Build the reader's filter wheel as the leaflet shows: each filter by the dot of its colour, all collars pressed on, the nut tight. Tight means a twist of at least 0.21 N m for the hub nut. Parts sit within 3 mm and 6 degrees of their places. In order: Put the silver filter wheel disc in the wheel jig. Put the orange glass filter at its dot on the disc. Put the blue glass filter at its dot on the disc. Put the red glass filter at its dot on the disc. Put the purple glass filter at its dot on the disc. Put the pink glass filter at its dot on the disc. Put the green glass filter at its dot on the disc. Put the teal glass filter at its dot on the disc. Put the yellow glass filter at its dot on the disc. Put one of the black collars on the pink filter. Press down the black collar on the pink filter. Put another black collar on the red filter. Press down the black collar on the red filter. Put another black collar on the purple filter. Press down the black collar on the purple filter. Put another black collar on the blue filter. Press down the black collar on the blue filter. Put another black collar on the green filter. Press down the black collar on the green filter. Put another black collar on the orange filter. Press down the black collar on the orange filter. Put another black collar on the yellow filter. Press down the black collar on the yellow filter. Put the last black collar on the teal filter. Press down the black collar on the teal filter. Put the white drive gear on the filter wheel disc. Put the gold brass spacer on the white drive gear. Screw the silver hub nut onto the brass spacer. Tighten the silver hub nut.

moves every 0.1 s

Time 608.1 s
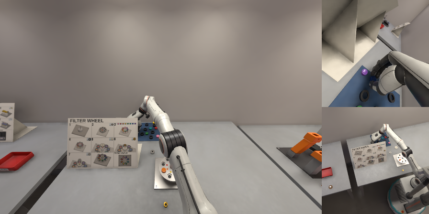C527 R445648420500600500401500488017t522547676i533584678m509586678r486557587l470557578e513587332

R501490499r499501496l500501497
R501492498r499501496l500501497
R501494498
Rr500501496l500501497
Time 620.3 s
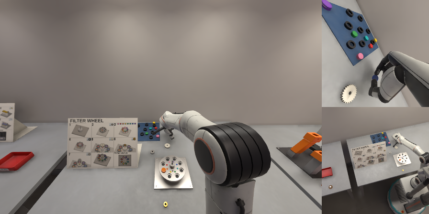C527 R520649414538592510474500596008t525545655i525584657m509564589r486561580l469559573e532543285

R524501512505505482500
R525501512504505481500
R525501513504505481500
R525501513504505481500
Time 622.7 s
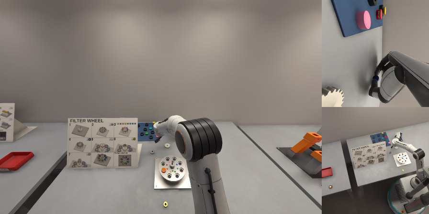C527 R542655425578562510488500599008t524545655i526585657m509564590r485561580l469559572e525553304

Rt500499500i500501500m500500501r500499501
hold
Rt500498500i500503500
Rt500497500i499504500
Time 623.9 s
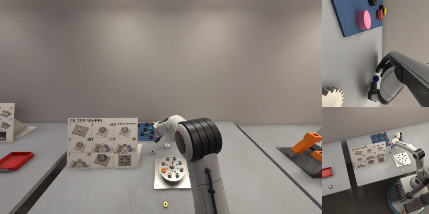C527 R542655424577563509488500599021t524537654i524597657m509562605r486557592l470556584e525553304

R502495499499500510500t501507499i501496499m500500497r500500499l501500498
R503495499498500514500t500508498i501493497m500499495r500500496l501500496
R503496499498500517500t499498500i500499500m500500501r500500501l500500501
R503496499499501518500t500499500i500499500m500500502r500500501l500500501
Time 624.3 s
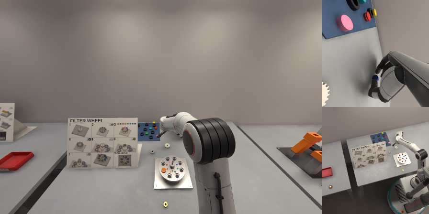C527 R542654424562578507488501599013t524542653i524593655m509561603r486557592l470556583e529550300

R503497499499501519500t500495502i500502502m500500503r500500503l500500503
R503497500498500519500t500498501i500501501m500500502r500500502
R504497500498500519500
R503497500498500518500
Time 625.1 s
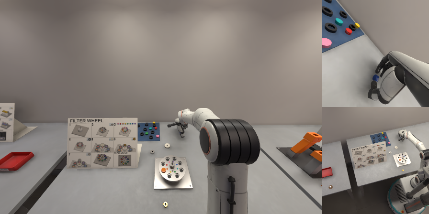C527 R541655424516599502489500599017t524539655i524594657m509561606r486557594l470556585e539547296

R503499500498500517500
R503499500498500517500
R503499499498500518500
R503499499498500519500
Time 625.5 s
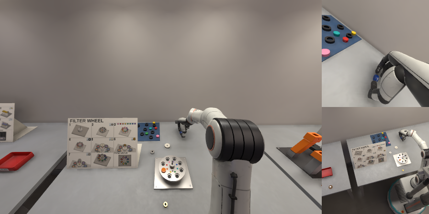C527 R541654424491600498488501599017t524539655i524594657m509561606r486557594l470556585e544548298

R503499500498500519500
R502500500498500519500
R502500500498500519500
R502501499498500518500
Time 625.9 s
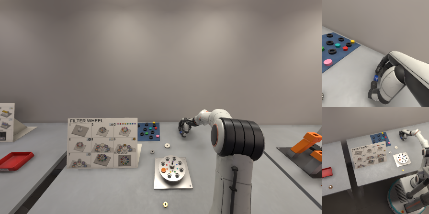C527 R541654424464593495488500599017t524539655i524594657m509561606r486557594l470556585e549552303

R502501499498501519500
R502501499498501518500
R502500499499500516500
R501500499499500513500
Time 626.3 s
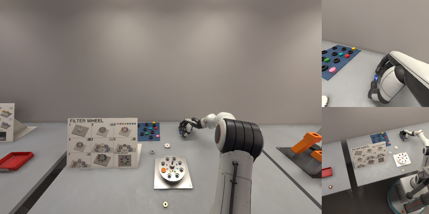C527 R540654424443582493488500599017t524539655i524594657m509561606r486557594l470556585e556556308

R501501499499500508500
hold
hold
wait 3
R499500499
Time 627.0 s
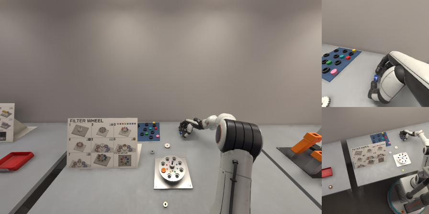C527 R540654424439579493488500599017t524539655i524594657m509561606r486557594l470556585e557558310

hold
R499500499
hold
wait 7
R500498499
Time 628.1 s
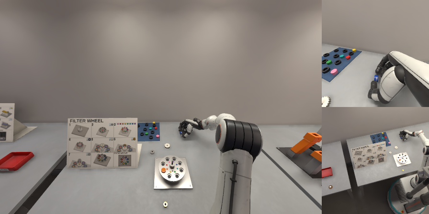C527 R540654424439579493488500599017t524539655i524594657m509561606r486557594l470556585e557558310

hold
hold
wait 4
R501500500500495500500t500501500i500499500
R503500501500489500500
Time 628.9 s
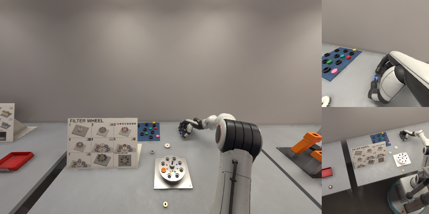C527 R540654424439579492487500599017t524539655i524594657m509561606r486557594l470556585e558559311

R504502501500487500500
R504503501500488500500
R502503500500492501500
R500502500
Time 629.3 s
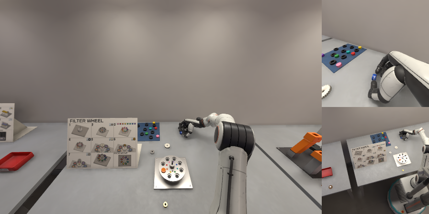C527 R542656424442579481469500595016t524540655i524593657m509561606r486557594l470556585e561566317

R499501499
hold
hold
Rt500502500i500497500
Rt500504500i500495500
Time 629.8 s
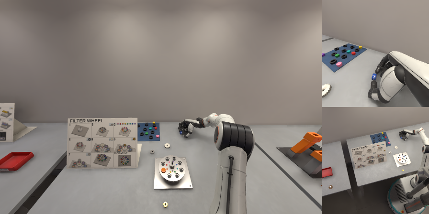C527 R541656424442579481469500595015t524540655i524593657m509561606r486557594l470556585e561566317

Ri500495500
Rt500503500i501495500
Rt500502500i501495500
Rt500499500i500498500
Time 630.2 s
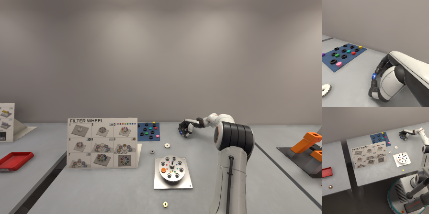C527 R541656424442579481469500595009t524544655i525587657m509561606r486557594l470556585e561566317

Rt500500499i500498499m500500499r500500499l500500499
Rt500503498i500497498m500500496r500500496l500500497
R500499499t501505498i501495497m500499495l501500496
R500497499m500500495r500500496l501501496
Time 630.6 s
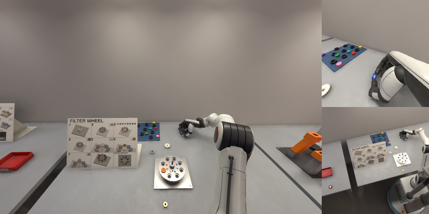C527 R541656424442579481469500595008t524544654i525586656m509561602r486557591l470556582e561566317

R500495499t501506498i501494498m500500495r500500496l501501496
R500492499t501504499i501496499m500500495r500500496
R500491500t500503500i500498500m500500496r500501496l500501497
R500493500m500501496r500501497l500501497
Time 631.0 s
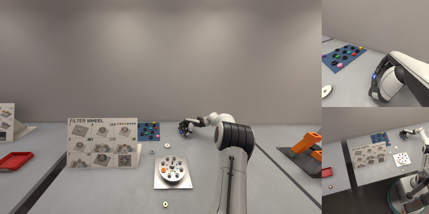C527 R541654424441579481469500595008t524544654i525586657m509561596r486557586l470557578e561565317

R500496499r500502498
R500497499m500501499
hold
hold
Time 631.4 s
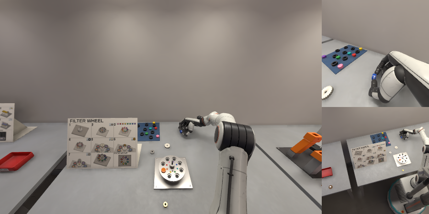C527 R541653424441579481469500595009t524544655i525586657m509562594r486559584l470558576e561565316

hold
R499498499502500494500
R498498498504501488500
R497497497505502485500m500500501l500500501
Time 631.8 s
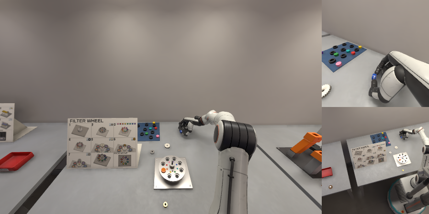C527 R541653424451586484470500595009t524544655i525586657m509562594r486559584l470558576e558562314

R498498497505502483500t501504498i501496498m500501500r499501499l501500500
R497497498505501481500m500501498r499501498l500500499
R497498498506501481500t501505498i501495498m500501497r499501497l500501497
R497498498506502481500t501505498m500500496r500501497
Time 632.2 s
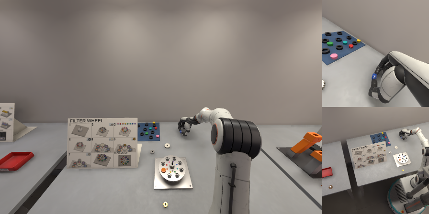C527 R542653424475597493472500596009t524544654i525586657m509564592r486560582l469558574e551554306

R497498497505502481500t501506498i501494498m500500497r500501497l500501498
R497498497505502481500r500501498
R497499498505501481500
R497499498505501481500
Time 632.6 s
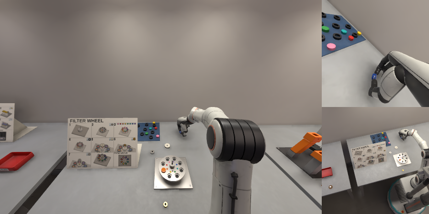C527 R542653424503600501475500597009t525544654i525585657m509563590r486560580l469559573e544548298

R497499498504502482500
R497499498504501483500
R497499498503501485500
R498499499503501486500
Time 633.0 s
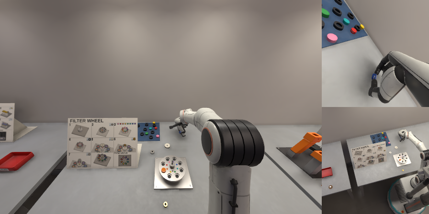C527 R542653424526596506478500598009t525544654i525585657m509563590r486560580l469559573e539546294

R498500499503501487500
R498500498503501487500
R499500498502501486500
R498500498502501485500
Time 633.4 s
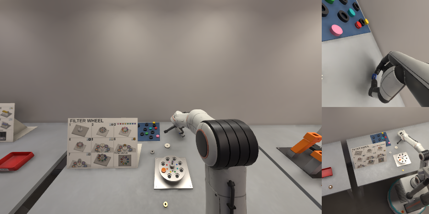C527 R542653424542590509479500598009t525544654i525585657m509563590r486560580l469559573e536546294

R498500499503502484500
R499501498504502483500
R499501498503502482500
R498501498503502482500
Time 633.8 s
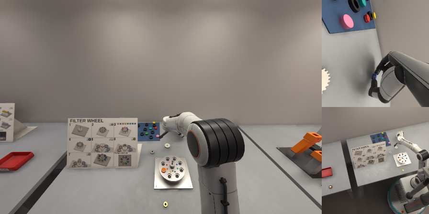C527 R543652423565575512482500598009t525544654i525585657m509563590r486560580l469559573e531547296

R498501499503501484500
R499503499502501488500
R501505499
R501507499
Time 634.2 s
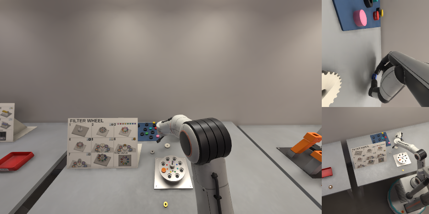C527 R543654423574566513483500599009t525544654i525585657m509563590r486560580l469559573e527550300

R501505499m500501499r500501499l501500499
R501503499t500503499i500496498m500501500r500501500l501500500
Ri500497499m500500502r500500502l501499502
Rm500499504r500499503l501499503
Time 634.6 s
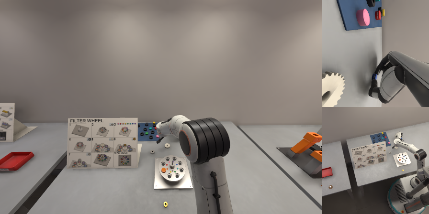C527 R542655424575565513483500599009t524544654i525585657m509564590r486561581l469559574e527550301

Rt501504499
Ri501496498
Rt502505499i501495498m500500499r499500498l500501499
Rm500500498r499501498l500501498
Rt500503499i500498499m500500499r500500499l500500499
Rt499500500i500501500m500500501r501500501l500499501
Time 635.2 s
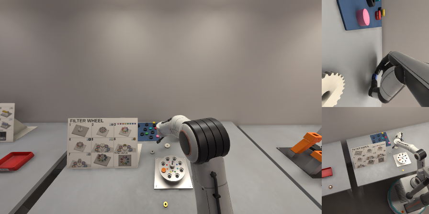C527 R542655424574565513483500599009t524544654i525585657m509563591r485560581l469559574e527550301

Rt500499500
Rt500498500i500502500r500500501
Rt501497500i500502500
Rt500496500i499504500l501500500
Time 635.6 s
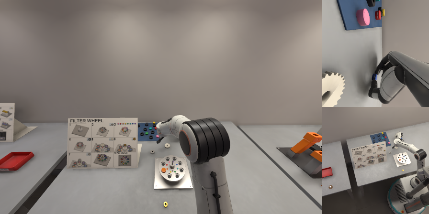C527 R543655424574566513483500599012t524542654i525587656m509563593r486560583l469558575e527550301

Rt500495500i499507500m500499505r500499503l501500502
Ri499507500m500499508
Ri499506500m500499510r500496506l501496505
Rm499500507r500497505l501497505
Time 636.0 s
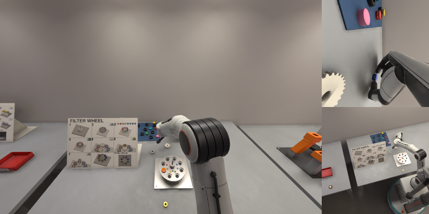C527 R543655423574566513483500599019t523538654i524594656m509562600r486558586l469557578e527550301

R501499499t501499501m499500504r500497505
R501498499t501501501i500499501m500500503r500501505l500501505
R501496499500499503500t501505500i500498500m500500501l500501503
R501496499499496507500t501507499i501496499m500500496r499502498l500501499
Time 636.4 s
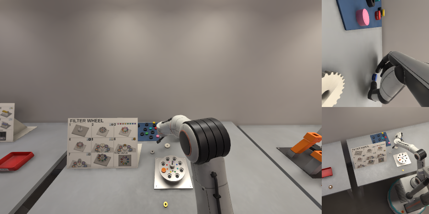C527 R543655423573567513483500598019t524539655i524595657m509562605r486557593l470555584e528550300

R502496499498494511500t501508498i501495498r500500496l501501496
R502496498497493514500i501495498m500500495r500500496
R502496499496493514500t499496500i499500500m500500504r500500503l501499503
R501496499496493514500t499494501i499503501m500500503r500500503l500500502
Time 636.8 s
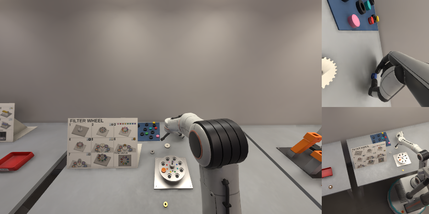C527 R542655423559579516473501596009t525545653i525590655m509562601r486557590l470556581e532547295

R501496500497493513500i499503502l500500503
R502497500498495511500t500498501m500500502r500500502l500500502
R501497500498496509500m500500502
R501497500498496508500
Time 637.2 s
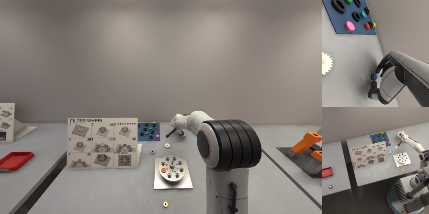C527 R542654423545588516465501594017t524540655i524594657m509561605r486557594l470555585e536546293

R502497500498496508500
R502498499497497507500
R501498499497497507500
R501498499497496508500
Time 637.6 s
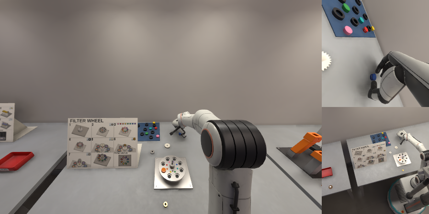C527 R541654424535593515459501591017t524540655i524594657m509561605r486557594l470555585e538546293

R502498500496496509500
R501498500495494511500
R501498500494493513500
R501497500493493514500
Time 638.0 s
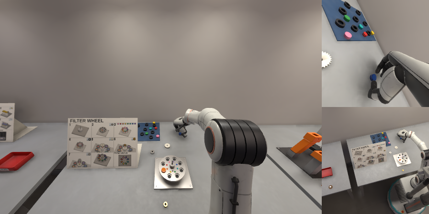C527 R541654424522597511453501588017t524540655i524594657m509561605r486557594l470555585e542547296

R501497500492492514500
R500497500493493512500
R501498500494495510500
hold
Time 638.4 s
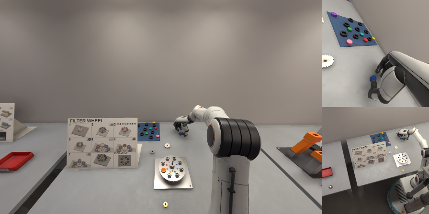C527 R540653424502600501442500582017t524540655i524594657m509561605r486557594l470555585e547551303

hold
R500499498500500501500
hold
hold
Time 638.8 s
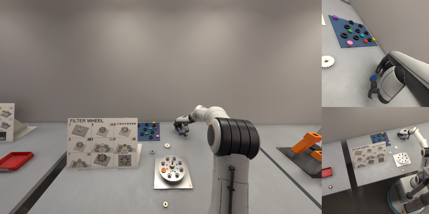C527 R540653423500600500442499581017t524540655i524594657m509561605r486557594l470555585e547552303

hold
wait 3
R500502500
R501504500
R501505499
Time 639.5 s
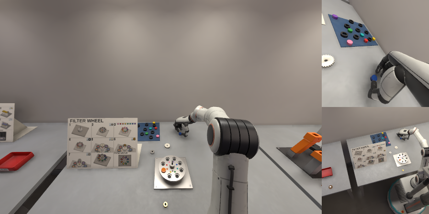C527 R540654423500600500442500581017t524540655i524594657m509561605r486557594l470555585e547552304

R500503499
R500504499
R500504499
R500504499
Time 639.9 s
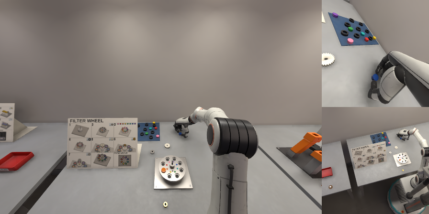C527 R540657423500600500442500581017t524540655i524594657m509561605r486557594l470555585e547553305

R500503499
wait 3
R500499499
R500498499t500503500i500497500
Rt500505500i501495500
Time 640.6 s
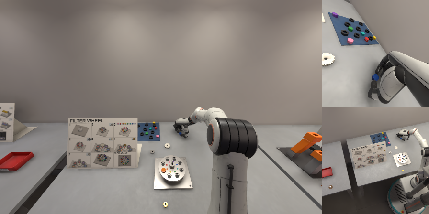C527 R540657423500600500442499581015t524541655i524593657m509561605r486557594l470555585e548553305

R500498500i501495500
Rt500503500i501495500
Rt500502500i500495500
Rt500497500i500499500
Rt500499499i500498499m500500499r500500499l500500499
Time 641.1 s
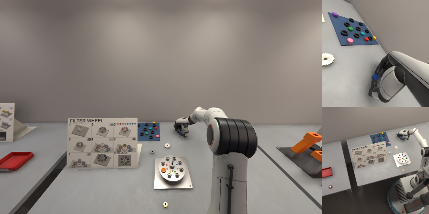C527 R540657424500600500442500581009t524544655i525588657m509562605r486557594l470555585e547553305

Rt501502498i501496498m500500496r500500496l501500496
Rt501505498i501494498m500500495
R501497499m500500495r500500496l501501496
R501495499t500505499m500500495r500500496l501501496
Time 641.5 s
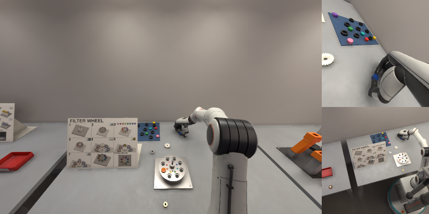C527 R540656424500600500442500581009t525544654i526586656m509562600r486557590l470556581e548553305

R500492499m500500496r500500496
R500491499m500500496r500501496l500501497
R500491499m500500496r500501496l500501497
R500492499
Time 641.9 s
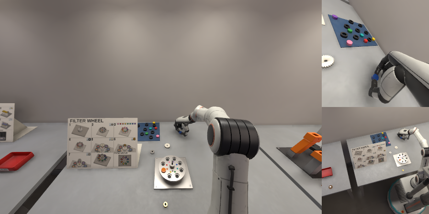C527 R540653424500600501442499581008t524544654i526586657m509562595r486558585l470557577e547552304

R500495499m500500496r499501496l500501497
R500498499
Rm500501497r499501497l500501498
hold
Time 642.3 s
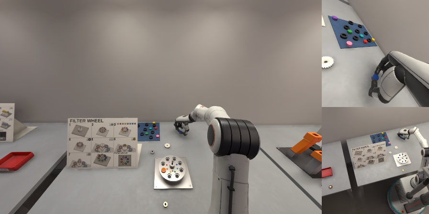C527 R540652424500600500442500581009t524544654i525586657m509562591r486558581l469558574e547552303

R500499498m500502498r500502499l500501499
R499497492
R497494484
R495490472r499502499
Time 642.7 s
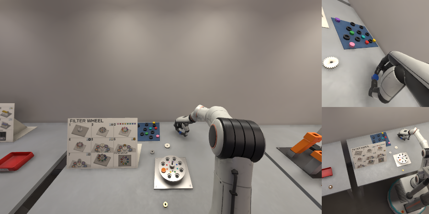C527 R539650419500600501442499582009t524544654i525586657m509564589r486560580l469559573e547550300

R493489460
R492488452499501500500
R491488447
R490488447
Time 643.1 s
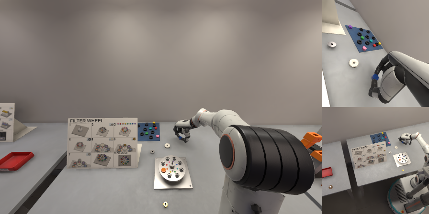C527 R536646398500600501443499582009t524544654i525586657m509564589r485561580l469560573e543542282

R490488446
R490489445
R491490446498500500500
R490493445
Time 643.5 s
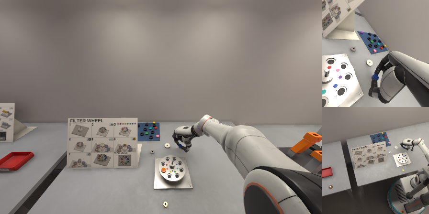C527 R532641377500600502443499582009t524544654i525586657m509564589r485561580l469560573e539538257

R490497447498500500500
R491501451
R493503456498500500500
R495504468
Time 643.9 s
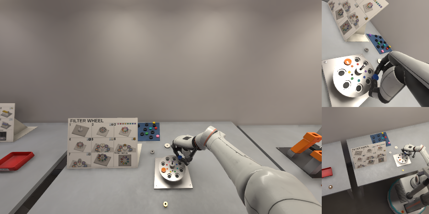C527 R528642354500600502444499583009t524544654i525586657m509564589r485561580l469560573e535541235

R497504480
R498503491
hold
hold
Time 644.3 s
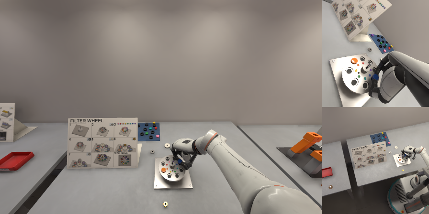C527 R527643350500600501444500583009t524544654i525586657m509564589r485561580l469560573e534542230

R501500500
hold
hold
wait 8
R501501501
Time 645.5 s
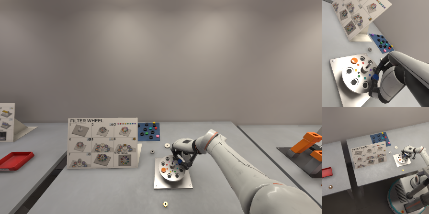C527 R527643350500600500444500583009t524544654i525586657m509564589r485561580l469560573e534542230

R502503501
R502504500
R501504500t501503499i500497499
Rt500501500i500499500
